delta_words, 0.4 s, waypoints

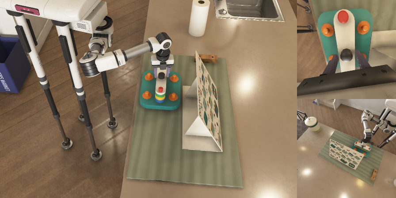R 79 1086 1107, 0 100 0, 100 0 8, 54. Base. Camera 1226, 1 76 65, 100 -1 0

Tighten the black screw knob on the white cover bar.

R right 1 away 1 ccw 29 B500500500
